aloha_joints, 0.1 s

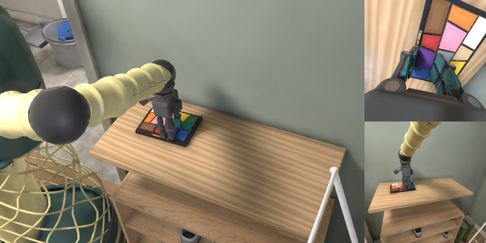R joints 118 29 53 118 -76 -60 -83, 620 -43 37, 0 0 -100, 34 94 0, 43. Torso joints 630. Base. Camera 840 -1040 1076, -12 70 -71, 99 8 -10
[2.064, 0.502, 0.931, 2.059, -1.332, -1.049, -1.442, 0.38, 0.630, 0.000, 0.000, 0.000]

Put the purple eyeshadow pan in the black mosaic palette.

[2.063, 0.503, 0.930, 2.059, -1.332, -1.048, -1.443, 0.52, 0.630, 0.000, 0.000, 0.000]
